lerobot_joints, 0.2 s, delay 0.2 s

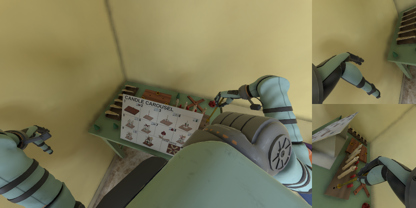R joints -43 31 70 123 124 -110 -2, 103 -542 246, 0 0 -100, 99 15 0, 0, tips 14 33 105, 20 44 105, 5 45 106. L joints 29 -7 -1 126 51 -152 66, 439 154 265, 0 0 -100, -100 0 0, 81, tips 13 10 103, 18 -89 104, 3 -90 105. Torso joints 341. Base. Head -41 49. Camera 69 -53 667, 47 -43 -77, -66 -75 2
{"right_j1.pos": -43.0, "right_j2.pos": 31.5, "right_j3.pos": 70.3, "right_j4.pos": 122.9, "right_j5.pos": 124.2, "right_j6.pos": -109.7, "right_j7.pos": -2.2, "right_grip.pos": 0, "right_thumb_x.pos": 13.8, "right_thumb_y.pos": 33.0, "right_thumb_z.pos": 104.7, "right_index_x.pos": 20.3, "right_index_y.pos": 43.9, "right_index_z.pos": 105.2, "right_middle_x.pos": 4.8, "right_middle_y.pos": 45.3, "right_middle_z.pos": 105.8, "left_j1.pos": 29.3, "left_j2.pos": -7.5, "left_j3.pos": -1.1, "left_j4.pos": 125.6, "left_j5.pos": 51.1, "left_j6.pos": -152.0, "left_j7.pos": 65.8, "left_grip.pos": 100, "left_thumb_x.pos": 12.8, "left_thumb_y.pos": 10.3, "left_thumb_z.pos": 103.3, "left_index_x.pos": 17.8, "left_index_y.pos": -89.0, "left_index_z.pos": 104.3, "left_middle_x.pos": 3.4, "left_middle_y.pos": -89.5, "left_middle_z.pos": 105.3, "t1.pos": 340.9, "forward.pos": 0.0, "left.pos": 0.0, "turn_left.pos": 0.0, "pan.pos": -41.2, "tilt.pos": 48.7}

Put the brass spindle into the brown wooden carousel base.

{"right_j1.pos": -39.8, "right_j2.pos": 43.6, "right_j3.pos": 68.1, "right_j4.pos": 121.9, "right_j5.pos": 113.5, "right_j6.pos": -103.3, "right_j7.pos": 18.1, "right_grip.pos": 0, "right_thumb_x.pos": 11.9, "right_thumb_y.pos": 36.9, "right_thumb_z.pos": 102.8, "right_index_x.pos": 20.0, "right_index_y.pos": 42.8, "right_index_z.pos": 104.8, "right_middle_x.pos": 4.7, "right_middle_y.pos": 41.3, "right_middle_z.pos": 104.0, "left_j1.pos": 29.2, "left_j2.pos": -7.2, "left_j3.pos": -1.3, "left_j4.pos": 125.5, "left_j5.pos": 51.1, "left_j6.pos": -151.6, "left_j7.pos": 65.8, "left_grip.pos": 100, "left_thumb_x.pos": 12.8, "left_thumb_y.pos": 10.3, "left_thumb_z.pos": 103.3, "left_index_x.pos": 17.8, "left_index_y.pos": -89.0, "left_index_z.pos": 104.3, "left_middle_x.pos": 3.4, "left_middle_y.pos": -89.5, "left_middle_z.pos": 105.3, "t1.pos": 341.5, "forward.pos": 0.0, "left.pos": 0.0, "turn_left.pos": 0.0, "pan.pos": -41.2, "tilt.pos": 48.7}
